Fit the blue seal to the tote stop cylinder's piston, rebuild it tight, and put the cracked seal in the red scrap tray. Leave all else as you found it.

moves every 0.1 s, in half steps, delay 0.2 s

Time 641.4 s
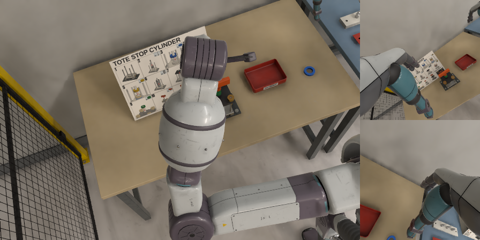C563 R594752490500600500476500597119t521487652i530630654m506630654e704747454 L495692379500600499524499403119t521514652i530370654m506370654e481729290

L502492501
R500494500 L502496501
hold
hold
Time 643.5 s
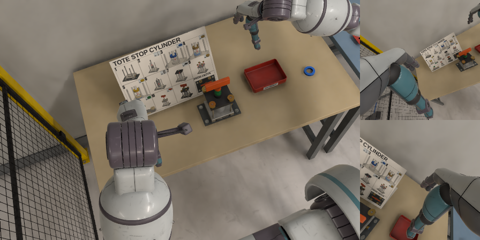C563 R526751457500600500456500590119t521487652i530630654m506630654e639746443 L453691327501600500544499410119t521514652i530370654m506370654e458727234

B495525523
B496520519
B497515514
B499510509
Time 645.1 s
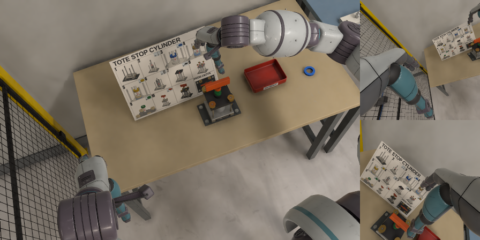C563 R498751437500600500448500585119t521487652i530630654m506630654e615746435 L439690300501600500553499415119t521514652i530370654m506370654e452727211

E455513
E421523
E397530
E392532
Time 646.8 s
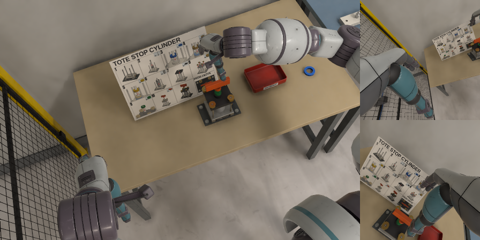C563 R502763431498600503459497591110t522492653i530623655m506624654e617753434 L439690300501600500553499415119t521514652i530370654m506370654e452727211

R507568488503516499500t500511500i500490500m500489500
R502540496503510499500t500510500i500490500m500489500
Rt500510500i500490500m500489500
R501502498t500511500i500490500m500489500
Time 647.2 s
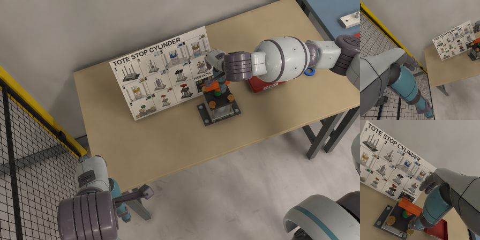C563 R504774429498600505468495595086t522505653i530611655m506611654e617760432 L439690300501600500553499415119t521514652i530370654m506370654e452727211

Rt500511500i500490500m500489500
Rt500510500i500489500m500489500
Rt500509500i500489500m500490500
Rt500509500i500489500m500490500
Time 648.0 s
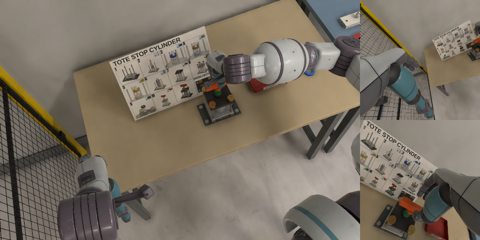C563 R504774429498600505468495595040t522527653i530588655m506588654e617760432 L439690300501600500553499415119t521514652i530370654m506370654e452727211

R500512500t499500500i500500499
R500526500498498499500t500502500m500499500
R499534502i500501500
R499530502
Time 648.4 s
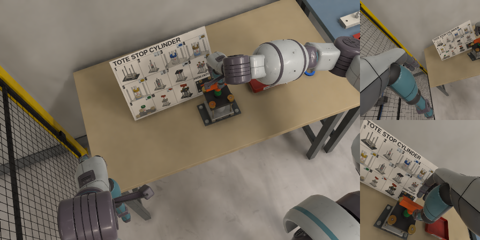C563 R504778428499600504467496594037t521528653i530586654m506586654e618762432 L439690300501600500553499415119t521514652i530370654m506370654e452727211

R500526500
R500522500
R500514500
hold
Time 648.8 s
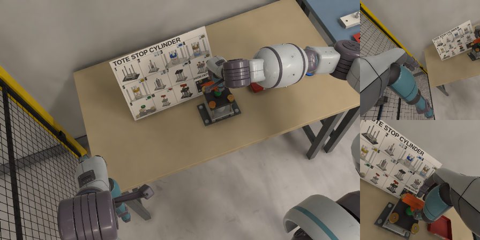C563 R504783429499600504467496594036t521529653i530586655m506586654e619765431 L439690300501600500553499415119t521514652i530370654m506370654e452727211

hold
R498502499t500501500i500499500m500499500
Rt500504500i500495500m500496500
R500502500t500505500i500495500m500495500
Rt500505500i500495500m500495500
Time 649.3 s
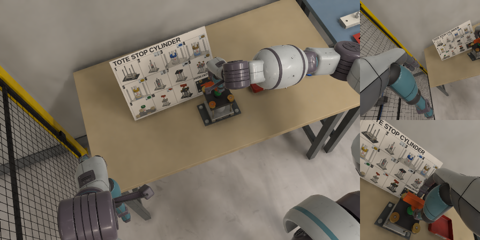C563 R503784429499600504467496594033t522531653i530585655m506585654e619766431 L439690300501600500553499415119t521514652i530370654m506370654e452727211

Rt500505500i500495500m500495500
Rt500504500i500495500m500495500
Rt500504500i500494500m500495500
Rt500505500i500494500m500495500
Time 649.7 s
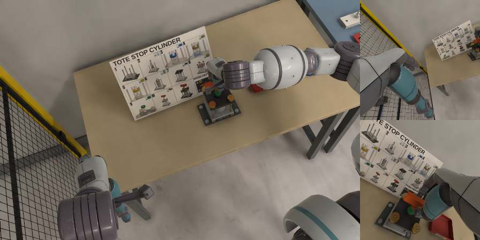C563 R503784429499600504467496594022t522536653i530579655m506579655e619766431 L439690300501600500553499415119t521514652i530370654m506370654e452727211

Rt499505500i500494500m500495500
Rt499505500i500494500m500495500
Rt500502499i500498499m500499499
Rt501510497i500493497m500498498
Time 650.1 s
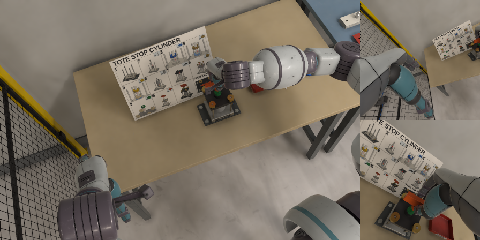C563 R503784429499600504467495594012t521540654i530572656m506573655e619766431 L439690300501600500553499415119t521514652i530370654m506370654e452727211

Rt502519493i500488495m500495497
Rt502524492i499484494m500492497
R500488500t502523492i499484494e500488504
R500476500
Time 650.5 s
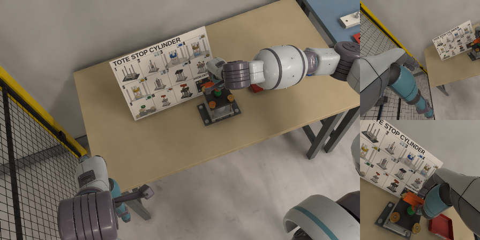C563 R503784429499600504467496594009t522542653i530572655m506573654e619766431 L439690300501600500553499415119t521514652i530370654m506370654e452727211

R500462500
R499450497
R501438498
R501436498e492454514
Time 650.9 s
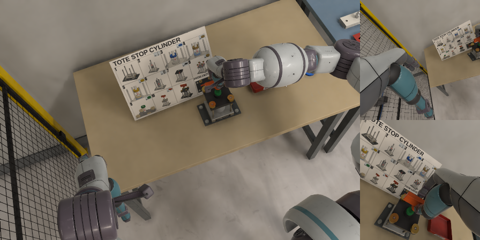C563 R503778429499600504467496594009t521542653i529571655m506572654e618762432 L439690300501600499553499415119t521514652i530370654m506370654e452727211

R500456500e499458513
R502488501e502482505
Re504498502
hold
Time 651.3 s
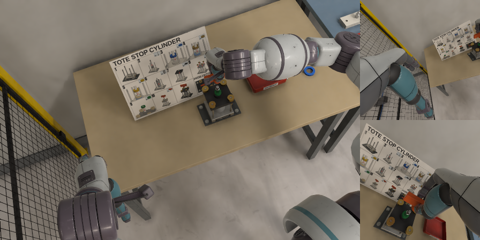C563 R503769428498600504467495594009t521542653i529571655m505572654e617755433 L439690300500600500553499415119t521514652i530370654m506370654e452727211

R506498502
R541498506e548468520
R580498512e593436537
R604504516e615456532
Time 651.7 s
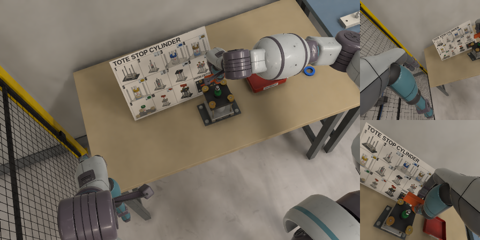C563 R506770429499600504467496594009t521542653i529571655m505572654e621753435 L438691300501600500553499415119t521514652i530370654m506370654e452727211

R610516517e616496514
R608524518e616512504
R606528517e616512497
R604530516e618512494
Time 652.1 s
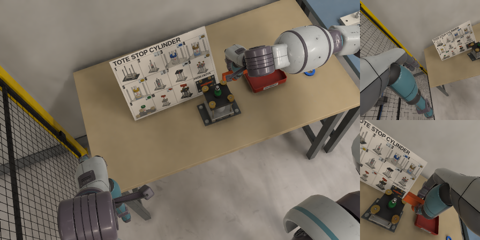C563 R529773433498600505467495594009t521542653i529571655m505572654e645749440 L439690300500600500553500415119t521514652i530370654m506370654e452727212

R604530516e618508487
R604532516500502500500e619504481
R602534515e619498475
R601538513
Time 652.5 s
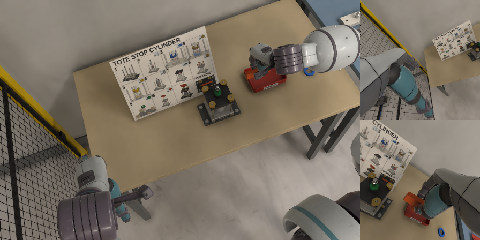C563 R548778436498600505467495594009t521542653i529571655m505572654e671750437 L439691300501600500553499415119t521514652i530370654m506370654e452727211

R600538514
R600542514498500499500e619506451
R599544514e614498446
R597546513e611484443
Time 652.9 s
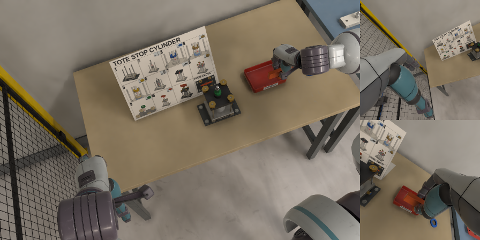C563 R573788440498600505468495594009t521542653i529571655m505572654e697751429 L439691300501600500553499415119t521514652i530370654m506370654e452727212

R597550513e608474440
R596554510e603466437
R594556509
R590558512
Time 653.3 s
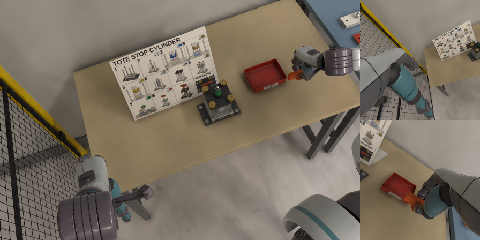C563 R591798443498600504468495594009t521542653i529571655m505572654e720746416 L439691300501600500553499415119t521514652i530370654m506370654e452727212

R584564512
R574566510
R560564508
R541556506
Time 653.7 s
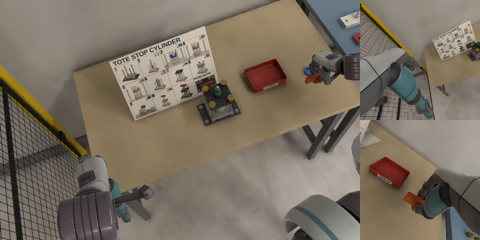C563 R612813445498600504468495595009t521542653i529571655m505572654e735739404 L439690300501600500553499415119t521514652i530370654m506370654e452727212

R524546504
R514538502
R508530501
R504522502
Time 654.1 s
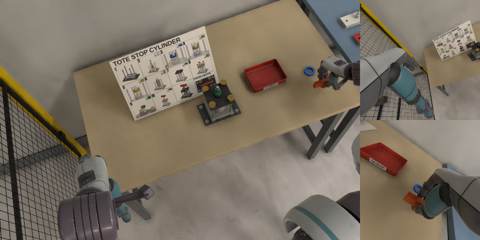C563 R618823446498600504468496595009t521542653i529571655m505572654e738738401 L439690300501600500553499415119t521514652i530370654m506370654e452727211

R502520501
R500520500
R500518500
R500510500
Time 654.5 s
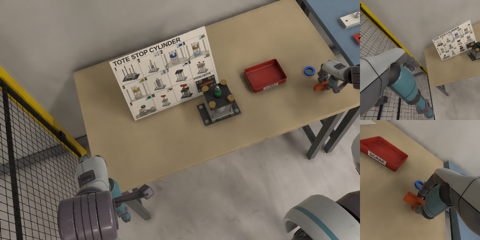C563 R619828447498600504468495595009t521542653i529571655m505572654e738740401 L439690300501600500553499415119t521514652i530370654m506370654e452727211

hold
hold
hold
Rt501512496i500492497m500496498
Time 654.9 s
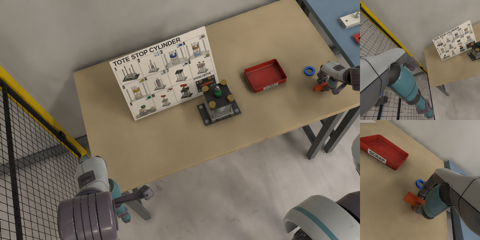C563 R619829447498600504468495595010t521541653i529572655m505572654e738740401 L439690300501600500553499415119t521514652i530370654m506370654e452727211

Rt500501500i500500501m500499500
Rt500499500i500501500m500501500
hold
Rt500500499i500501499m500501500
R500500500t500499500m500501500
R498486499t500496500i500505500m500506500
R498472499t500491500i500510500m500509500
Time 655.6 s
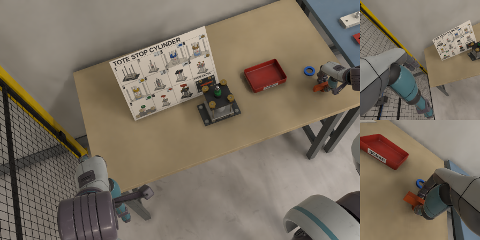C563 R619829447498600504468495595013t521540653i529574655m505574654e738740401 L439690300501600500553499415119t521514652i530370654m506370654e452727211

R498460499t500490500i500512500m500511500
R500456500t500494500
R500470500
R500490500
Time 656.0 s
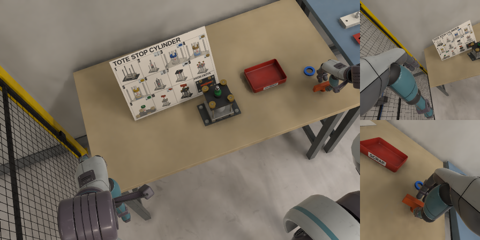C563 R619822447498600504468495595035t521530653i529586654m505585654e739737400 L439690300501600500553499415119t521514652i530370654m506370654e452727211

hold
hold
hold
Rt500496501i500506502m501496497
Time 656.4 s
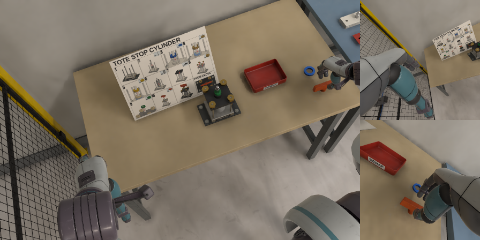C563 R619821447498600504468495595036t521529653i529587655m505586654e739737400 L439690300501600500553499415119t521514652i530370654m506370654e452727211

Rt500483503i498520503m501480484
Rt500470501i494533500m502472464
Rt501465498i493533497m502477453
Rt501473496i495522495m502490460
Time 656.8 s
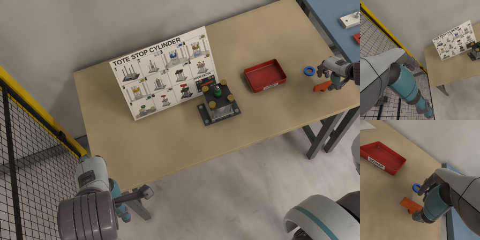C563 R619821447498600504468495595053t521513656i527608657m506565635e739737400 L439690300501600500553499415119t521514652i530370654m506370654e452727211

Rt500486497m501497481
Rm500498492
Rm500499495
Rm500500496
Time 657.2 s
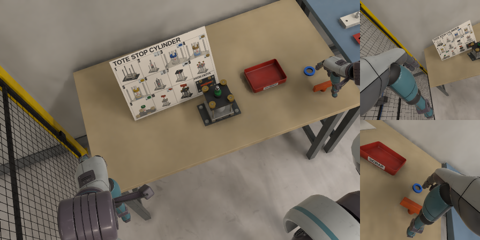C563 R619821447498600504468495595084t521487652i522629653m508554597e739737400 L439690300501600500553499415119t521514652i530370654m506370654e452727211

hold
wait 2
R479464498t500501500i499491502
R457432495t500505501i499487502e479502524
R434424492t500508501i500486501
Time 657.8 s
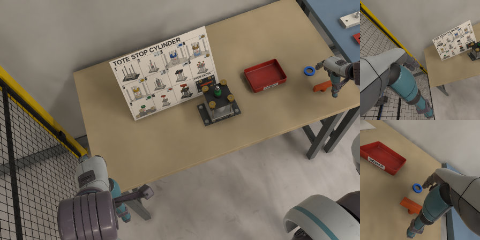C563 R618820447498600504468496595084t521487652i522629653m508554593e738737401 L439690300501600500553499415119t521514652i530370654m506370654e452727211

R419438487t500510501i500488500
R408450487498500499500t500510500i500490500
R405456488t500510500i500490498
R404458490498500499500t500510500i501490492e400542566
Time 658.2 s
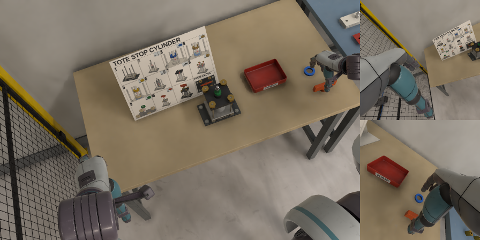C563 R601804444498600504468496595063t522499653i521609654m508554593e727743411 L439690300500600499553499415119t521514652i530370654m506370654e452727211

R403462487t500510500i502490487e395536564
R402464484499500497500t500510496i503491484e392534560
R400468484t501511489i502491489e385530555
R400472486t502511484i501496495e384524548
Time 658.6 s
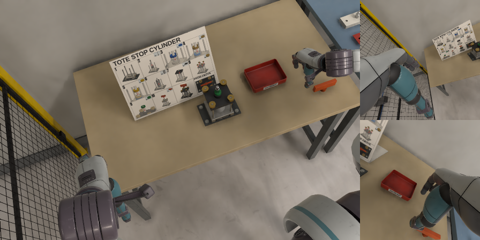C563 R580795441498600503468497595042t522512652i524594640m508554593e705752424 L439690300500600499553499415119t521514652i530370654m506370654e452727211

R400472486500500500500t502509484i500497499e384518542
R398472485t501504491e382514537
R398476485498500499500t500503496e380512532
R398478485t500503499e381508523
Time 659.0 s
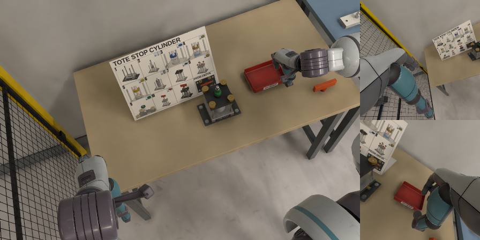C563 R559789437499600502468498595027t524524634i525589635m508554593e680756433 L439690300500600499553499415119t521514652i530370654m506370654e452727211

R398480485e384504518
R396482484t500499501i500499499e386500512
R398484485500500500500t500501500i500500499e388500507
R398484485i500501500e391496501
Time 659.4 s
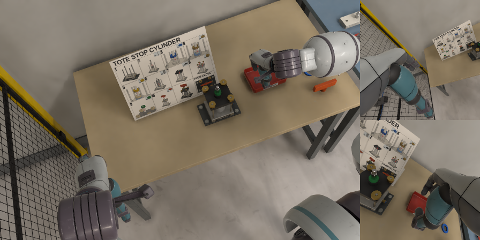C563 R536785434500600501468499595024t524526634i525589635m508554593e654757437 L439691300500600499553499415119t521514652i530370654m506370654e452727211

R400488486i500500501e395494497
R400492486499500502500e402494491
R407498489e411496488
R434520491
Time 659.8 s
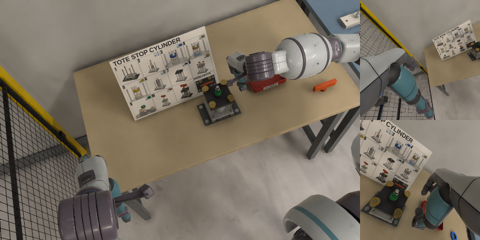C563 R515782430500600500468500595023t524527633i525589635m508554593e631756436 L439690300500600499553499415119t521514652i530370654m506370654e452727211

R465544496
R487558499
R498560499
R502538501
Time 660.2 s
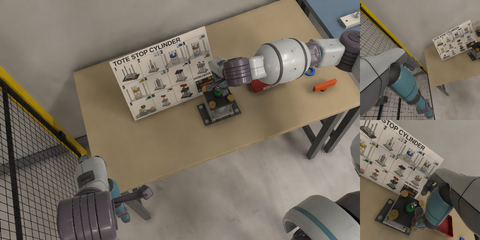C563 R505788429500600500468500595023t524527633i525588636m508554593e622759434 L438691300501600499553499415119t521514652i530370654m506370654e452727211

R502514501500500500500
R500500500
hold
R500502500
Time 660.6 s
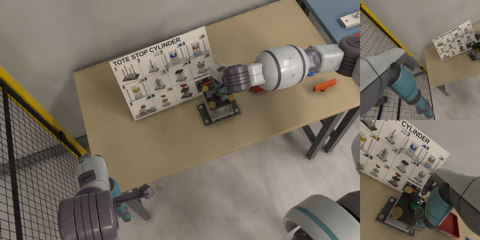C563 R505795429500600500468500595023t524527633i525588636m508554593e623762433 L439690300500600500553499415119t521514652i530370654m506370654e452727211

R497516501e503500499
R497530501500498500500
R498532499
R501530498
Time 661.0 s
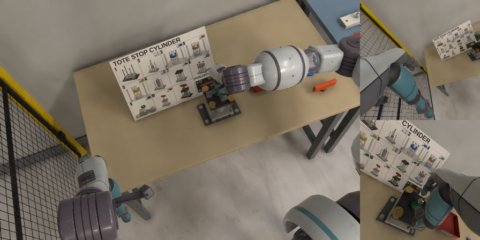C563 R504798429500600500468500595023t524527633i525588636m508554593e624763433 L439690300500600500553499415119t521514652i530370654m506370654e452727211

R500516500
hold
hold
hold
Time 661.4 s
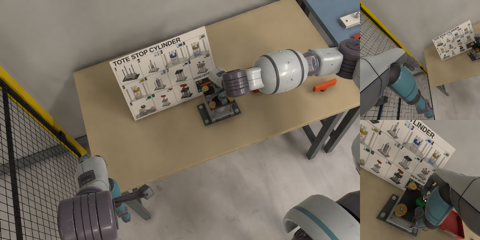C563 R504802429500600500467500595023t524527633i525588636m508554593e624765432 L439690300500600500553499415119t521514652i530370654m506370654e452727211

Rt500502500i500498500
R500502500t500505500i501495500
Ri501495500
Rt500504500i501495500
Ri500495500
Rt500502500i500495500
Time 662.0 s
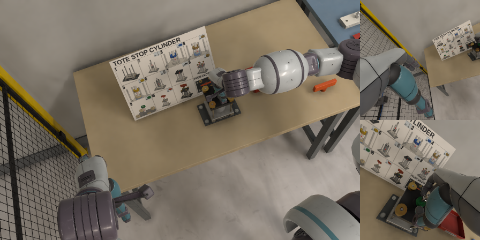C563 R504802429500600500467500595016t524532634i526583636m508554593e625765432 L439690300501600500553499415119t521514652i530370654m506370654e452727211

Rt500502500i500495500
Rt500499499i500499499
Rt500501499i500498499m500500499
R500500500t501503498i501496498m500500496
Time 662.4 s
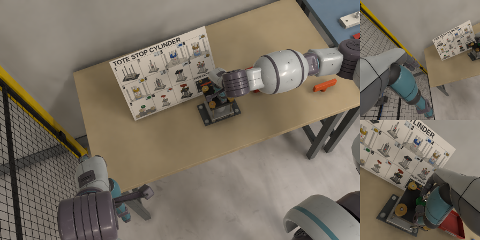C563 R504802429500600500468500595012t524533634i526579636m508554593e625765432 L439690300501600500553499415119t521514652i530370654m506370654e452727211

R500490500t501505498i501495498
R500478500t500504499m500500496
R498468499i501495498m500500496
R498462499t499502500i500496499m500500496e494478508
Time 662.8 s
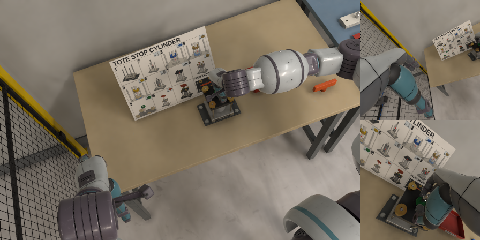C563 R504801429500600500468500595011t525535633i526578635m508554589e624764432 L439690300501600500553499415119t521514652i530370654m506370654e452727211

R500448500i500497499m500500496e492470509
R502442501t500501499m500500497e492470509
R500460500
R500488500
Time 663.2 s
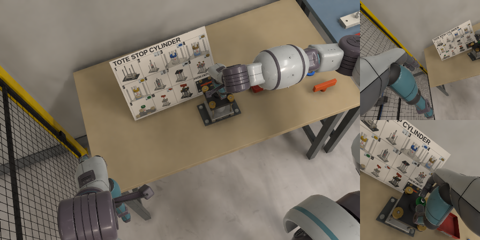C563 R504791429500600500468500595011t524535634i526578635m508554584e623759434 L439690300501600500553499415119t521514652i530370654m506370654e452727211

hold
hold
R539498510
R580498521
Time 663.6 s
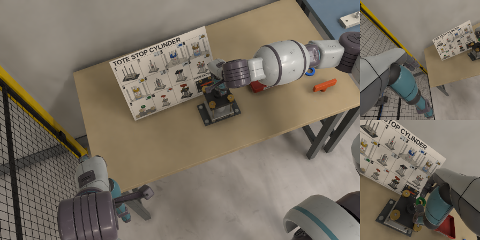C563 R504788429500600500468500595011t525535633i526578635m508554583e622758434 L439690300501600500553499415119t521514652i530370654m506370654e452727211

R605508529m500500501e607504513
R607518528t500502499i501496499m500501500e614506507
R606526528t500503499m500501499e615506501
R602530526m500501498e614504497
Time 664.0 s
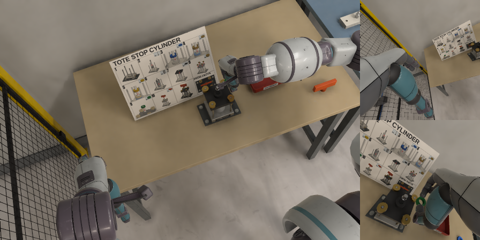C563 R524789435499600500467500595011t525535633i526578635m508555583e643759437 L439690300501600500553500415119t521514652i530370654m506370654e452727212

R600536525m500500498e615504490
R599538527m500500498e613502485
R599540527t499502499m501500500e612500478
R599542529t499501499i500497499m500500501e611496473
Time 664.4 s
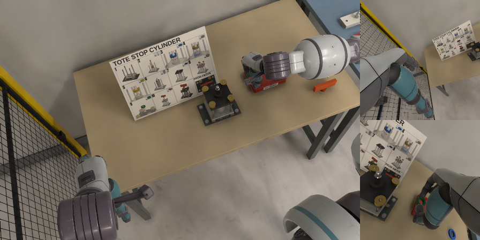C563 R545797440500600500467500595011t525535633i527578636m508555581e667760435 L439691300501600500553499415119t521514652i530370654m506370654e452727211

R597544528e608492470
R596546526t500502499i500496498e605490467
R594548525e601488462
R592552524e596486458
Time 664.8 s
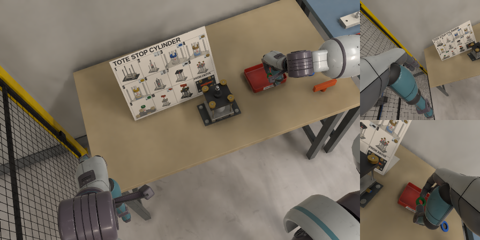C563 R566806447500600500467500595011t524535633i526578636m509555582e691759429 L439691300501600500553499415119t521514652i530370654m506370654e452727212

R588560522t500501499i501497499e585484458
R582564522t500502499m500500501
R570566519
R558564516i500497499
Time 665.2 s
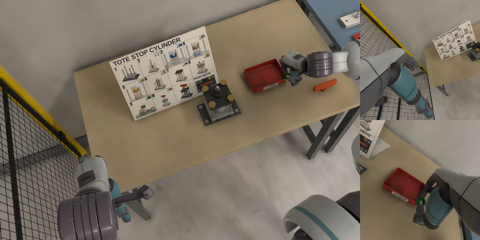C563 R583817451500600500467500595011t524535633i526578635m508555582e710756420 L439690300501600500553500415119t521514652i530370654m506370654e452727211

R543558512
R529550508m500499501
R515540506
R507532503
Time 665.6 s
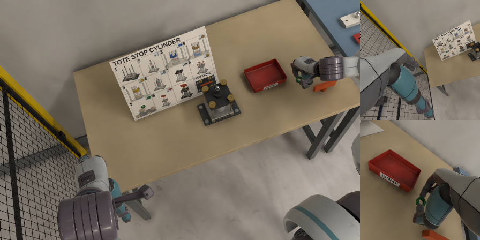C563 R594830454500600500467500595011t524535633i526578636m508555583e717756415 L439690300501600500553499415119t521514652i530370654m506370654e452727211

R502524501
R502522501e497502501
R500520500
R500518500
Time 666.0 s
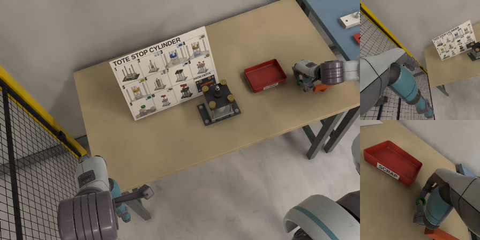C563 R596837455500600500467500595011t524535633i526578636m509554584e717757414 L439690300501600500553499415119t521514652i530370654m506370654e452727211

R500512500
R500504500
hold
Ri501496499m500501499
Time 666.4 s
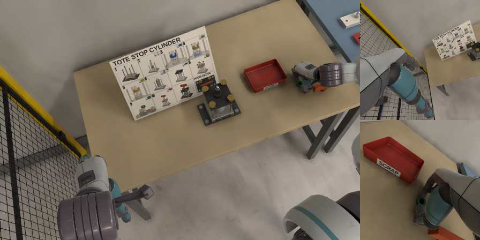C563 R596839455500600500467500595011t524535633i526578635m509554584e717758414 L439690300500600500553499415119t521514652i530370654m506370654e452727211

Ri501497499
Rt500501500i500499500m500500499
R500502500t500499500i499500500m500499501
Ri500501500
Rt500499500i500501500
